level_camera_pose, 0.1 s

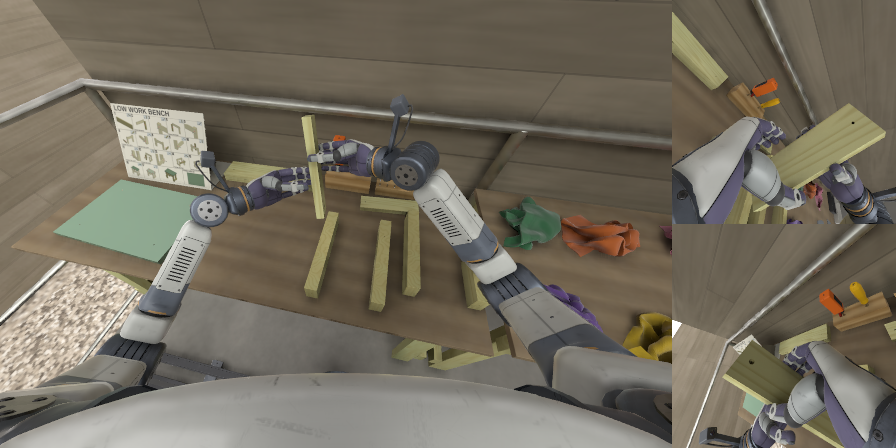R -46 308 443, -99 11 0, 4 37 93, 57, tips 16 12 125, 21 84 125, 4 84 125, -12 84 121, -28 78 109. L -74 362 423, 99 -11 1, -3 -37 -93, 82, tips 15 2 124, 21 -95 126, 4 -95 126, -12 -96 122, -28 -95 107. Base. Head 0 52. Camera 684, 0 79 62, 100 0 0
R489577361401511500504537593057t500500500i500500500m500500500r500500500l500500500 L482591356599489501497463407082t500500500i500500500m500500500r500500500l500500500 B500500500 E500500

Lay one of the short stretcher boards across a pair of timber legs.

R488577361401511500504537593042t505552481i500468493m501480496r501492499 L472592356599489501497463407083l500499499 E499500
